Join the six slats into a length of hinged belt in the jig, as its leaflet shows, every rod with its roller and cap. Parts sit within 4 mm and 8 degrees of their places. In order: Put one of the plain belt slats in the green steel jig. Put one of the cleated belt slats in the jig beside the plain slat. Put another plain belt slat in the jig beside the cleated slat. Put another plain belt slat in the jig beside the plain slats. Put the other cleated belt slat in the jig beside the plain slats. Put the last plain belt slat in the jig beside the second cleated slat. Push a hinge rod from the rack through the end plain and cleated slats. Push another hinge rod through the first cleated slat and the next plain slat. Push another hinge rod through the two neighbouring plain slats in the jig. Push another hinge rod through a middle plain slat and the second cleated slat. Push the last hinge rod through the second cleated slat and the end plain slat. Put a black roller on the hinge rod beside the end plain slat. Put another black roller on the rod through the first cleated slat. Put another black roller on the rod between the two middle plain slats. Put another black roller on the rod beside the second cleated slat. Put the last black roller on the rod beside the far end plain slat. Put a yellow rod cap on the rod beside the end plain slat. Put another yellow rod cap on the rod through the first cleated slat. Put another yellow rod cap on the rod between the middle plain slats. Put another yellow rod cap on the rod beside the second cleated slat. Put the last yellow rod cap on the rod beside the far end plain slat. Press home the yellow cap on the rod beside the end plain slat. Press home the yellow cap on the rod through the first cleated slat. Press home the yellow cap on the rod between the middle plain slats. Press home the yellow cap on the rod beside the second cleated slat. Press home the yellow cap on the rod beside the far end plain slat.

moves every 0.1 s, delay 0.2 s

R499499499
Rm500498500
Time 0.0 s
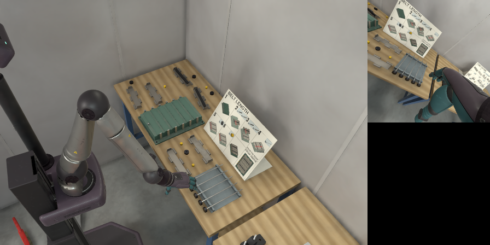C549 R497807424500600500592500540096t515488623i521606624m504606625r487607622l472604602e429681426

Ri498500500m500481499r500489501l500498501
Ri496500500m500456485r500458494l502476507
Ri495500500m502444462r502436467l506446496
Rm502458456r503448447l507438468
Ri498500500m502481468r502475456l504461454
Rl502488462
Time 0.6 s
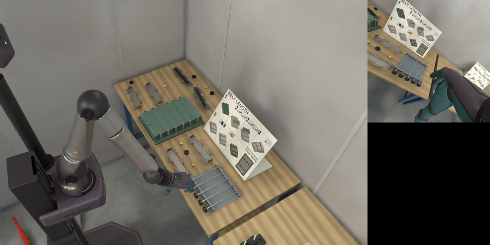C549 R497807424500600500592500540076t515488623i517605624m505553600r488551604l476564606e429681426

Rm500499493
Rm500500495r500501495l501500494
Rr500500498l500500498 B502502500
Rr500500498 B506507501
Rr500500498 B512515503
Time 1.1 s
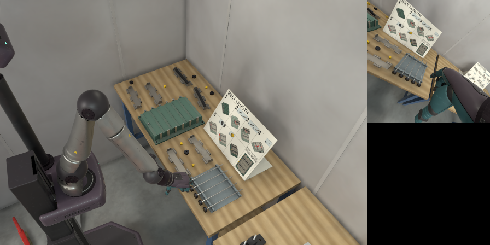C549 R497807424500600500592500540071t515488623i516605624m506544575r490540568l479539560e429681426

Rr500500498 B519523504
Rr500501499 B525531505
Rr500501499 B530538506
B534543508
R499500501 B538548508
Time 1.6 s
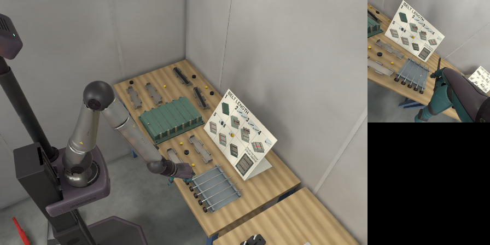C549 R501807438500600500591500541071t515488623i516605624m506544574r490540567l478539560e432681437

B541552509
B544555509
B545556510
B546557510
B545557510
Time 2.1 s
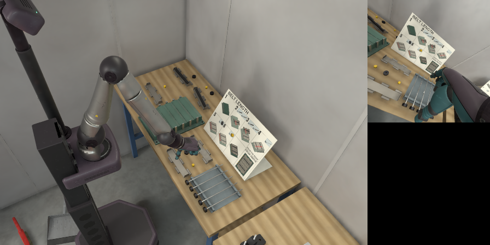C549 R508807474500600500590500544071t515488623i516605624m506544574r490540566l478539560e439681470

B544555509
B542552509
B539548508
B535544507
B531538506
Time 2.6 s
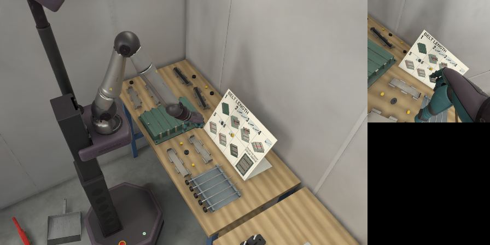C549 R515807514500600500588500547071t515488623i516605624m506544574r490540566l478539560e446681507

B526532506
B520525505
B514518503
B507509501
hold
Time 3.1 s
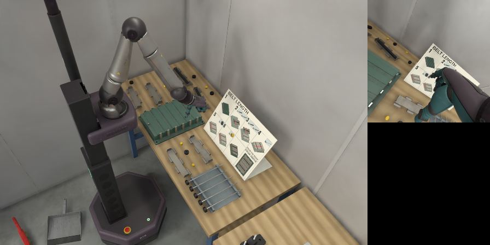C549 R519807538500600499587500549071t515488623i516605624m506544574r490540566l478539560e450681532

hold
R497506493500494501500t500505501i499495501
R495514490501487503500t500512501i499489501
R491526481501477505500t500512501i500487501
R488535473502469507500t500513500i500487500
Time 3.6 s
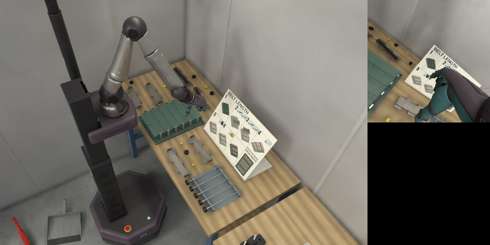C549 R518808539499600500586501552067t515490624i515602625m506544574r490540566l478539560e451681535

R485541468503464508500t500512500i500487500
R484543466503462508500t500513500i500487500
R483543466503462508500t500506500i500494500
R483543467503462508500t501519498i502482498m500500498r500500498l501500498
R483544467503462509500t500503500i500498500m501500500r500499500l501500500
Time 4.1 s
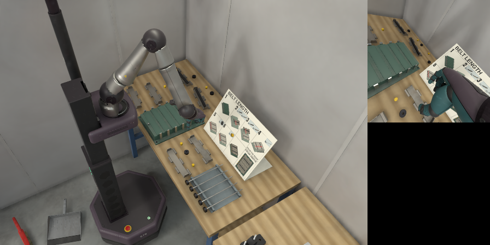C549 R513823528490599500553506584036t515511624i515581625m506544574r490540566l478539560e470692530

R483544468502462509500t500501500i500498500r500500501
R483543468502462509500i499507501m500500501r500500501l500500501
R484542469502463508500
R485540470502464508500
R485538472502467507500
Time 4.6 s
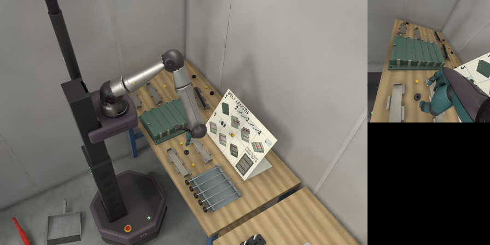C549 R506841514479598494500506600029t515515624i515577625m506544574r490540566l479539560e489713523

R487532477502471506500e517540497
R489527481501476505500
R492519486501482504500
R494513490500488502500
R496507494500494501500
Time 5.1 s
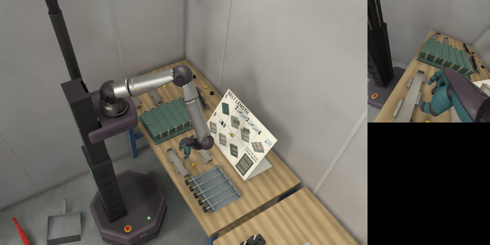C549 R501856503474596487457501590030t515515624i515578625m506544574r490540566l479539560e499732521

hold
R499501499500499500500
hold
hold
R499499501
hold
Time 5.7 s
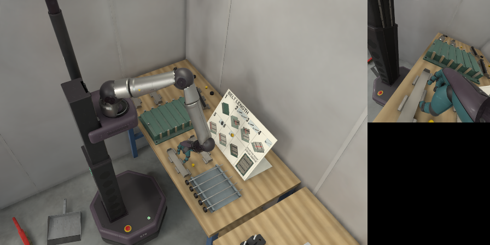C549 R500858501473595485450500587030t515515624i515578625m506544574r490540566l479539560e500736521

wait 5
R498499501
hold
hold
hold
hold
R500503500
R500507501
R501513502
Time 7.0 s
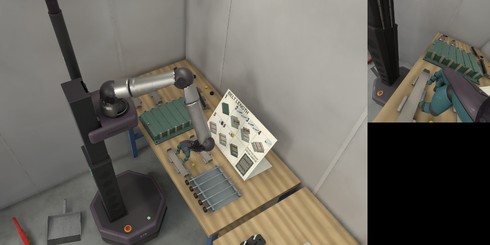C549 R500858502473595485450500587030t515515624i515578625m506544574r490540566l479539560e500736522

R502518503
R502522503
R501522502
R500518501
R499513500t500507500i500494500
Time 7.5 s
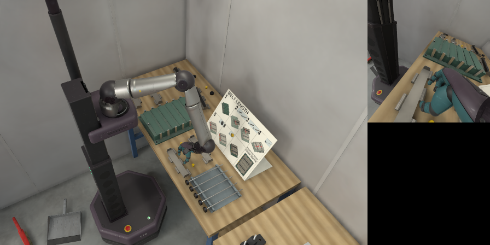C549 R501864502473595485450500587030t515515624i515578625m506544574r490540566l479539560e501741522

R497507499t500513500i500488500
R495503498i500488500
Rt499503500i500498500
Rt500510497i501490497m500500498r500500498l500500498
Rt502520494i503481494m500500497r500500497l501500497
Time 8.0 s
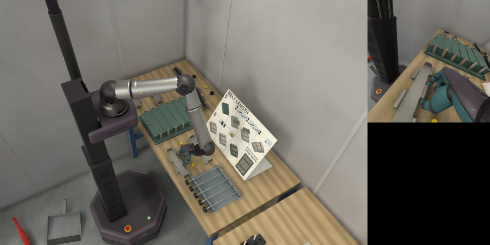C549 R501869502473595485450500587021t516521625i515572626m506544574r490540566l479539560e502745521

Rt503525493i503477493m500500497
Rm500500497r500500497l501501497
Rt502525493i503479493m500500497r500500497
R496497500m500500497l500500498
R494491498t503525493m500500497r500500497l500500498e498491496
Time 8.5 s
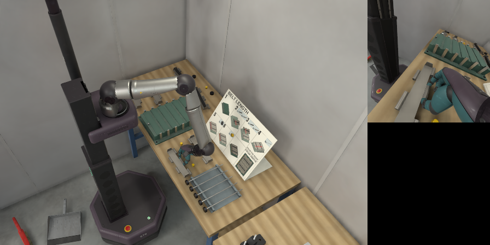C549 R500869502474595484450500587017t515523624i515568624m506544571r490540563l479539557e502745521

R491481496
R489470494t503518496i502486497m500500497r500501497l500501498
R485461496t502515497i501489498m500500497r500501497l500501498
R483455501t502511498i500492498l500501498
R481450512t502512498i501488497m500501498r500501498
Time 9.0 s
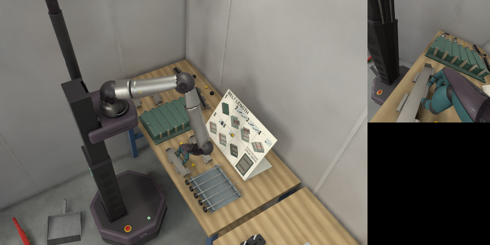C549 R498864501473595485450500587017t515523624i516568625m506544566r490540559l479540553e501741520

R478447523t503515497i502485496l500501499e479449519
R475449536t503518495i503482495m500501499r500502499
R471455546t503520494i503480494
R467467555t502523493i503478493
R464480561t502523493i504476493r499501500
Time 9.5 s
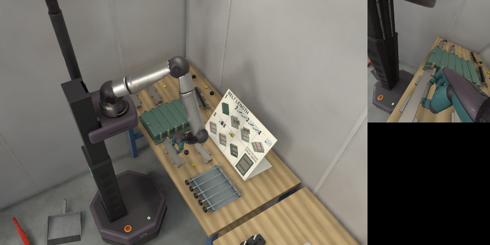C549 R490844507474595485450500587018t516524624i515570625m506545563r490542556l478542551e494721527

R462490565i504477493e477476530
R461496566e479481528
R460498567
R459499567
R460501566
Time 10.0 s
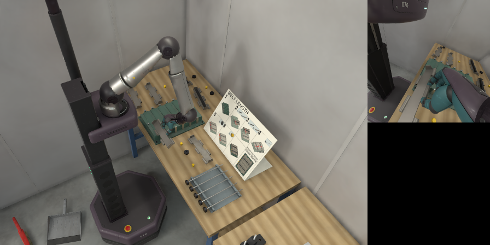C549 R476836532474595485450500587017t516524624i515569625m506545563r490543556l478542551e483707540

R461504564
R468511553
R478519537
R492522522e513520509
R508520515
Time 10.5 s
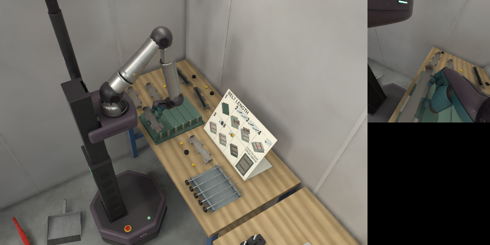C549 R460838559474595484450500586017t516525624i515569625m506545563r490543556l478542551e476704553

R516516512
R516515509
R510514505
R503512501
R499507498
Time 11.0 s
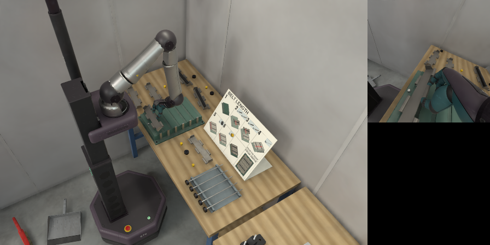C549 R462846567473595485450500587017t516525624i515569625m506545563r490543556l478542551e481712557

R498503498
hold
hold
hold
hold
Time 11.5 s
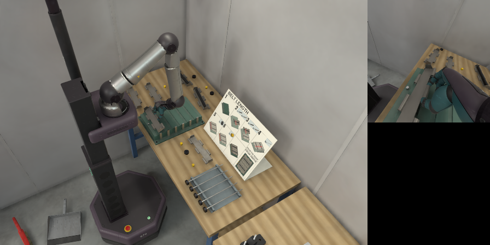C549 R463850568473595485450500587017t516524624i515569625m506545563r490543556l478542551e483715557

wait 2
R499500498500499500500
R497501497500498499500
R495503495
R493505495500498499500
R494508496500499500500t501523493
R497511498
R501511499
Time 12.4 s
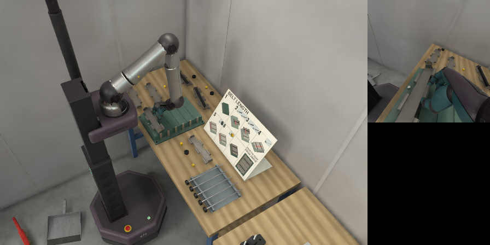C549 R462851567474595485449500586017t516524624i515569625m506545563r490543556l478542551e484716557

R501512500t501518495i502482495
R501510500t501506499i501494499
R500507500t500499500i500501500
R500503499t500497500i500503500
Rt500496500i500504500
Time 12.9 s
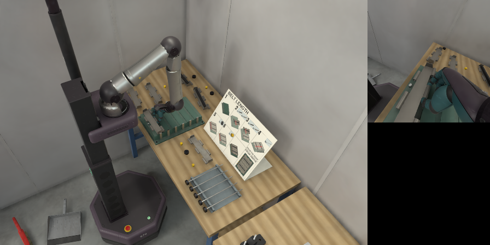C549 R461855567474595485448499586018t515524624i515569625m506545563r490543556l478542551e486720558

R500500499
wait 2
Rt500498500
hold
R500500498
Rt500498500
hold
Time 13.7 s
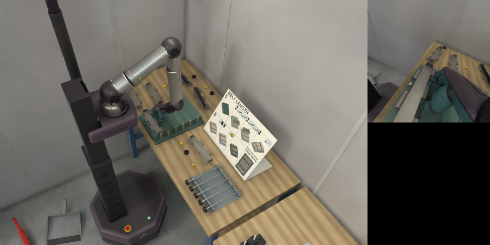C549 R462856567474595484448500585025t516519624i515574625m506545563r490543556l478542551e487721558

hold
hold
R501493500
R503485501t500495500i501503500m500499503r500499502l500499501
R509474506i500504500m500499506r500500504l500500503
R516469511501501499500t499498500r500499504l500499503
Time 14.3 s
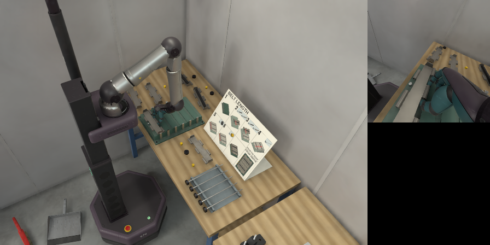C549 R462855567474595485448500586027t516518624i515575625m506545563r490543556l478542551e487721558

R529472523501502497500m500500506r501497504l501498506
R541479533502504496500m500500505r500497504e487486504
R550487541502504495500m500500505r500499504l500500503e493496507
R555492545503505494500r500501503l500500502
R557496547503505493500r500500502
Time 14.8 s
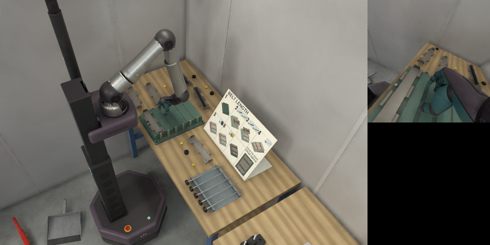C549 R473845575477596486451500587031t515515624i515578625m506544572r490540562l478539558e480712559

R557498548503505493500r500500502
R557499548503505494500l501500501
R557499548504505493500
R557499547504505493500e508523511
R557500547504505493500e509526510
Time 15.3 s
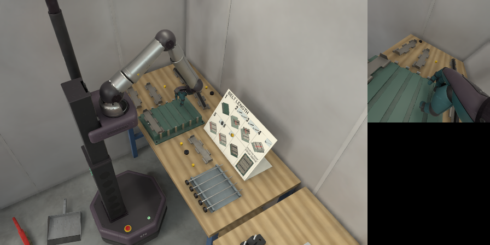C549 R497844595484598491457501590031t515515624i515578625m506544574r490540566l479539559e480715564

R556504545503506493500e511532511
R553511544503506493500
R549519540503505493500
R543526535503505494500
R536528529503504494500
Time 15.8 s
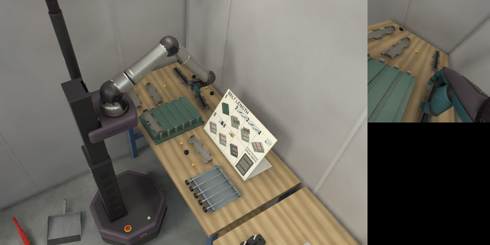C549 R521846615493600496464501593031t515515624i515578625m506544574r490540566l479539560e483727569

R529527523503504495500
R521521517
R514515511
R508508505501501498500
hold
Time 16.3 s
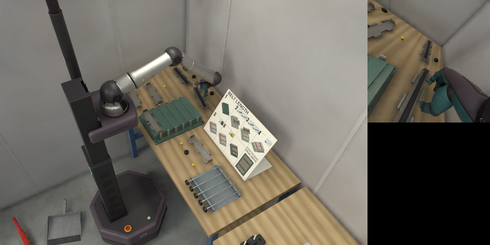C549 R535856626499600500468500595031t515515624i515578625m506544574r490540566l479539560e487746573

hold
hold
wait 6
R499498499
hold
hold
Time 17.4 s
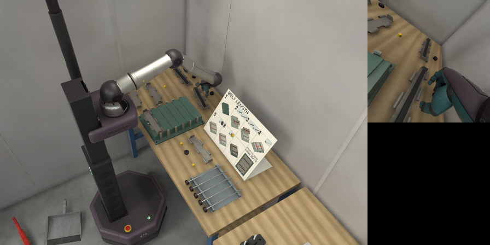C549 R537858627500600500469500595031t515515624i515578625m506544574r490540566l479539560e488749574

hold
R500505499
R501512500
R501521500
R501525500
R500524500
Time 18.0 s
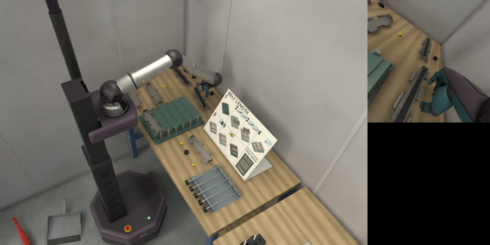C549 R537859627500600500469500595031t515515624i515578625m506544574r490540566l479539560e488750574

R500519499t500506500i500494500
R499511499t500512500i500488500
R497505498
Rt500504500i500496500
Rt501508498i502490498m500500499r500500499l500500499
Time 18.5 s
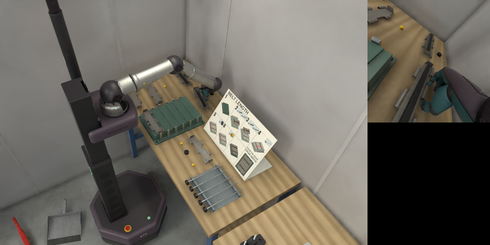C549 R537868628500600500469500595023t515520624i515573625m506544574r490540566l479539560e489759574

Rt502520494i503479493m500500497r500500497l500500497
Rt502521494i503479493
Rt501511497i501489497m500500497r500500497l501500497
Rt501510498i501491498m500500497r500500497l501501498
Rm500500497l501501498
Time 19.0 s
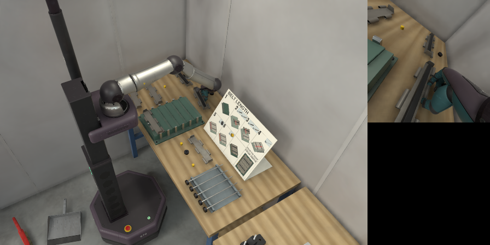C549 R536869628500600500469500595017t515524624i516569624m506544572r490540563l479539557e488759574

Rm500500497r500500497l500500498
R500497499
Rm500500497r500501497l500500498
hold
hold
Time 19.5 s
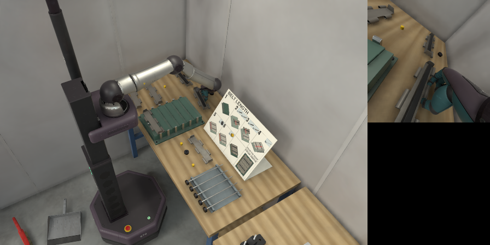C549 R536869628500600500469500595018t515523624i515570625m506544568r490540560l479540554e489759574

Rm500500497r500501498l500501498
hold
hold
R497492498m500501499r499501499l500501499e501493499
R494484496e501482498
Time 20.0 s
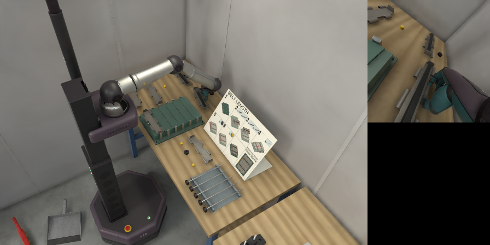C549 R537868628500600500469500595018t515523624i515569625m506544564r490542557l478541551e489759574

R490473495e498468499
R487464494e495459499
R486454494500499500500t501514497i502487497r500501500e492453499
R487445494t501517496i502484496
R489436494500497500500t502521494i503481494
